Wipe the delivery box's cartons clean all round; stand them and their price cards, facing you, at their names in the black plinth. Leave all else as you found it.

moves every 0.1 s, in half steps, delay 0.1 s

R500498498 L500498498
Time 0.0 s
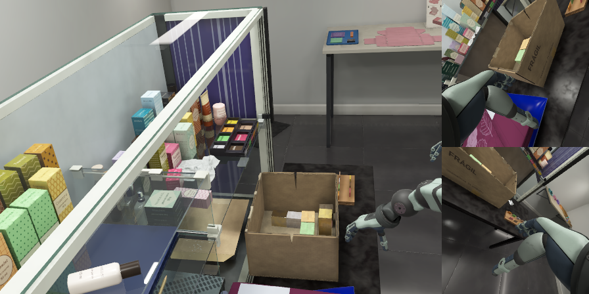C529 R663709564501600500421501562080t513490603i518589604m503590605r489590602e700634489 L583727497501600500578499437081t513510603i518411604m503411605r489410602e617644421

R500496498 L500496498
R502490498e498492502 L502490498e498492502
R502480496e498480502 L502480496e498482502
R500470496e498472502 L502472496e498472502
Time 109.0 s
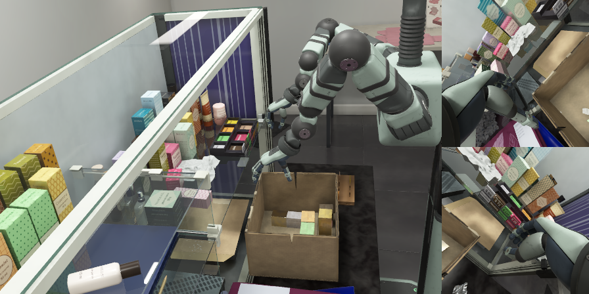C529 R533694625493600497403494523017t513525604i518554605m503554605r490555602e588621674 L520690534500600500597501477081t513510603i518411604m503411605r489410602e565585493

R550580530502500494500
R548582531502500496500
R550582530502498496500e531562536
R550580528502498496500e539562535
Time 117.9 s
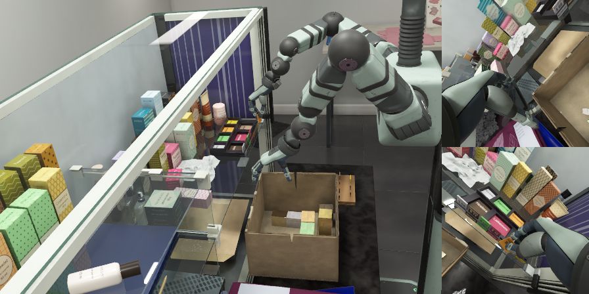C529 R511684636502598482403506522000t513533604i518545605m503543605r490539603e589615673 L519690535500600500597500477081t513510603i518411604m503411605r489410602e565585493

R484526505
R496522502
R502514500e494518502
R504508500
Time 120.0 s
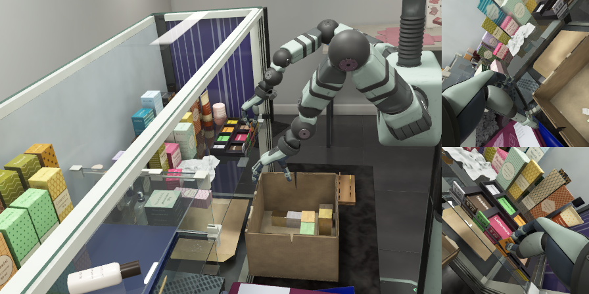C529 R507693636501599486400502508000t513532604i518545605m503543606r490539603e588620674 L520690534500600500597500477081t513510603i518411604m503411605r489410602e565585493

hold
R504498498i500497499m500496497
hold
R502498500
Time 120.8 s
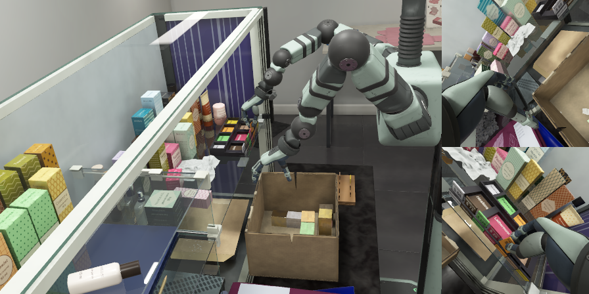C529 R506693636501599486400502508000t513533604i518545605m503543605r490539603e588621674 L520690535500600500597500477081t513510603i518411604m503411605r489410602e565585493

R500500500
R500500500
R500502500
R500502500
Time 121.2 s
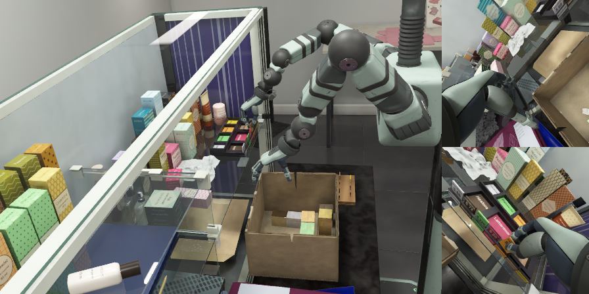C529 R506693637501599486400502508000t513533604i518545605m503543605r490539603e587621674 L520690535500600500597500477081t513510603i518411604m503411605r489410602e565585493

R498500500
hold
R500500500
R500500500
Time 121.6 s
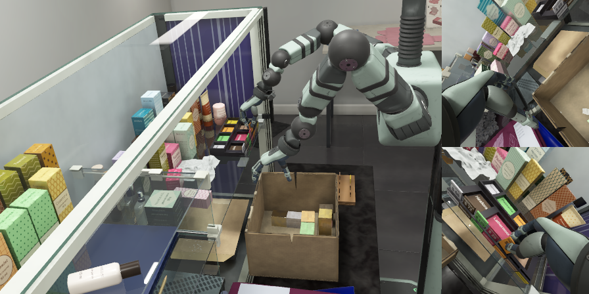C529 R505694637501599486400502508000t513533604i518545605m503542605r490539603e587621673 L520690535500600500597500477081t513510603i518411604m503411605r489410602e565585493

R500500500
hold
hold
hold
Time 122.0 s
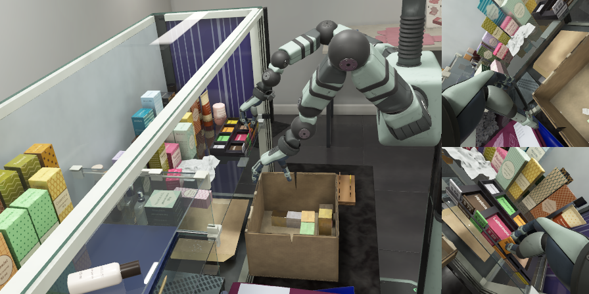C529 R505694637501599486400502508000t513533604i518545605m503543605r490539603e587621673 L520690535500600500597500477081t513510603i518411604m503411605r489410602e565585493

R502498500500502502500
R504498500500502504500
R506498502502502506500
R508500503503502508500
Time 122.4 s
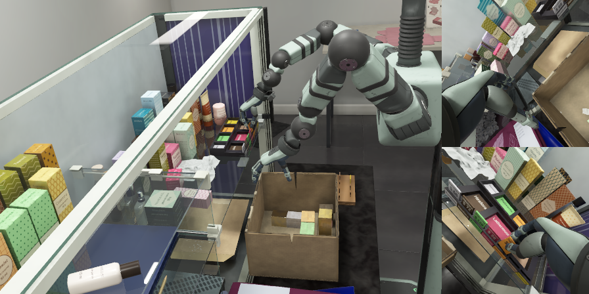C529 R505694637499599487400500509000t513533604i518545605m503543605r490539603e588621674 L520690535500600500597500477081t513510603i518411604m503411605r489410602e565585493

R510500503503502510500
R510500501503504512500
R508500501501502510500
R508500501500502506500
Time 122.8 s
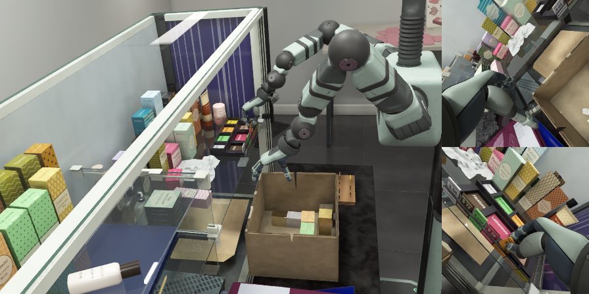C529 R507694637491599489401492511000t513533604i518545605m503543605r490539603e590622677 L520690535500600500597500477081t513510603i518411604m503411605r489410602e565585493

hold
R502500500500500502500
hold
hold
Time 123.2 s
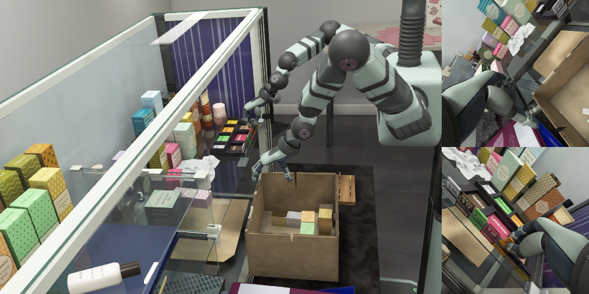C529 R507694638489599489401490511000t513533604i518545605m503543605r490539603e591623677 L520690534500600500597500477081t513510603i518411604m503411605r489410602e565585493

hold
R504500500506500500500
R504500500510498497500
R504502496516498497500
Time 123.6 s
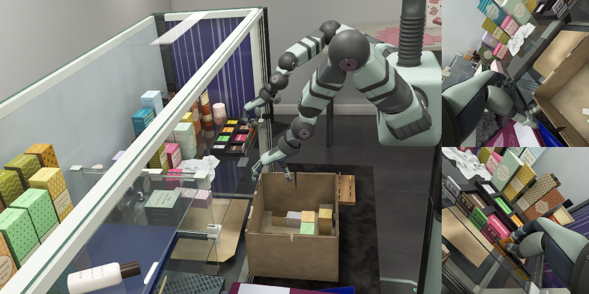C529 R507694638489599492401490510000t513533604i518545605m503543605r490539603e590622676 L520690535500600500597500477081t513510603i518411604m503411605r489410602e565585493

R502502494522500496500
R501502492524500494500
R501504492522500494500
R502506494514500497500
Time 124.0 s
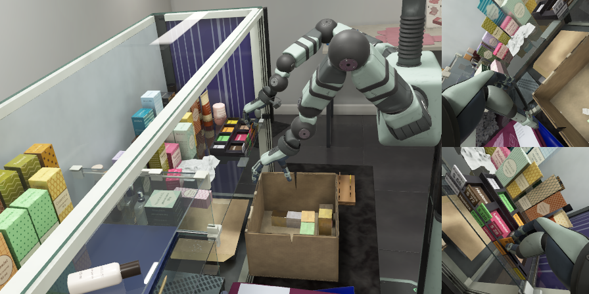C529 R507695637493600507401493508000t513533604i518545605m503543605r490539603e584618669 L520690534500600500597500477081t513510603i518411604m503411605r489410602e565585493

R502506496508500499500
R502506498
R502504500500502500500
hold
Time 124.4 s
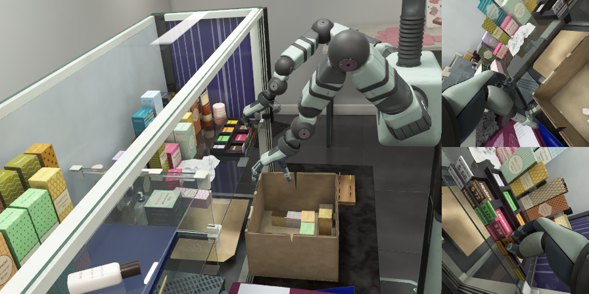C529 R507697636494599512401493508000t513533604i518545605m503543605r490539603e582618667 L520690535500600500597500477081t513510603i518411604m503411605r489410602e565585493

hold
Rt499504499i499498499m501497499
Rt500501500i500499500m500499500
Rt500499500i500501500m500501500
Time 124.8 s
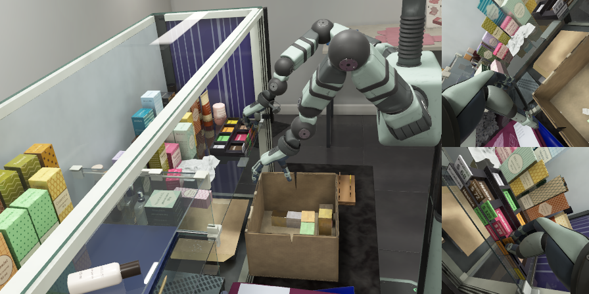C529 R507697636494599512401493509000t513532604i518546605m503543605r490539603e582618667 L520690534500600500597500477081t513510603i518411604m503411605r489410602e565585493

Rr500501500
Rt500499500i500501500m500501500r500502500
Rt500499500i500502500m500501500
Rt500496500i500504500m500504500r500505500
Rt500493500i500507500m500509500r500510501
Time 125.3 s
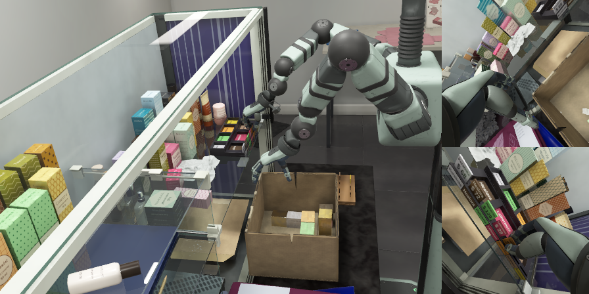C529 R507697636494599512401493509004t513530604i518548605m503545605r490541603e582618667 L520690534500600500597500477081t513510603i518411604m503411605r489410602e565585493

Rt500494500m500509500r500513501
Rt500497500r500508500
Rr500506499
hold
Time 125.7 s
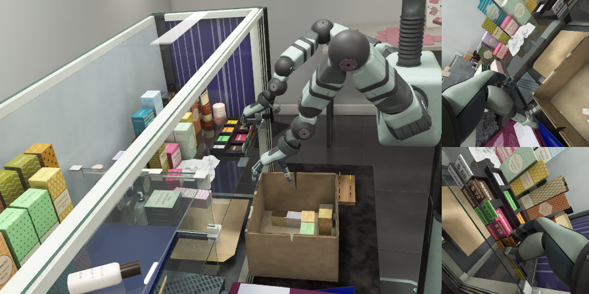C529 R507697636494599512401493509017t513524604i518554605m503554605r490552603e582618667 L520690534500600500597500477081t513510603i518411604m503411605r489410602e565585493

hold
R502490500
R506480500i499500500
R512472497
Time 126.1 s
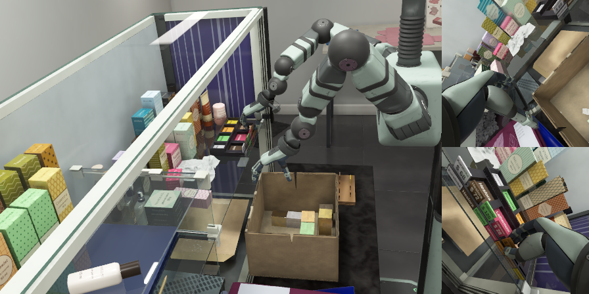C529 R507695636494599512401493509017t513524604i518554605m503554605r489555602e582617667 L520690535500600500597500477081t513510603i518411604m503411605r489410602e565585493

R522466494
R541464491
R561468486e525484516
R579482484
